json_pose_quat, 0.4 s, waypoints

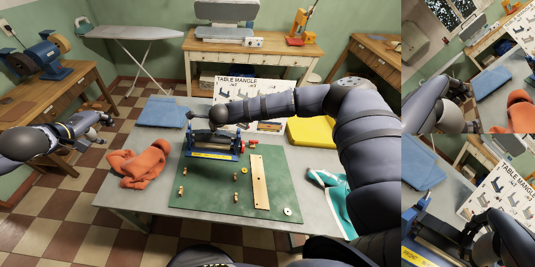R 597 -160 162, 0 -1 -100, 96 -29 0, 22, tips 15 29 124, 23 65 125, 6 65 125, -10 43 56, -22 41 51. L 536 235 302, 33 -11 -94, -89 31 -35, 44, tips 15 -17 125, 21 -77 126, 4 -76 125, -12 -77 122, -27 -79 109. Base. Camera 127 -14 708, 64 -12 -76, -18 -98 0
{"right": {"position": [0.597, -0.160, 0.162], "rotation": [0.002, 0.802, 0.598, -0.003], "gripper": 0.022, "thumb": [0.015, 0.029, 0.124], "index": [0.023, 0.065, 0.125], "middle": [0.006, 0.065, 0.125], "ring": [-0.010, 0.043, 0.056], "little": [-0.022, 0.041, 0.051]}, "left": {"position": [0.536, 0.235, 0.302], "rotation": [0.102, -0.570, 0.803, -0.143], "gripper": 0.044, "thumb": [0.015, -0.017, 0.125], "index": [0.021, -0.077, 0.126], "middle": [0.004, -0.076, 0.125], "ring": [-0.012, -0.077, 0.122], "little": [-0.027, -0.079, 0.109]}, "base": [0.000, 0.000, 0.000]}

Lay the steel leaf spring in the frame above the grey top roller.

{"right": {"position": [0.597, -0.159, 0.159], "rotation": [0.002, 0.802, 0.598, -0.002], "gripper": 0.023, "thumb": [0.015, 0.027, 0.125], "index": [0.023, 0.067, 0.125], "middle": [0.006, 0.067, 0.125]}, "left": {"position": [0.535, 0.235, 0.302], "thumb": [0.015, -0.018, 0.125], "ring": [-0.012, -0.078, 0.122], "little": [-0.027, -0.078, 0.109]}}
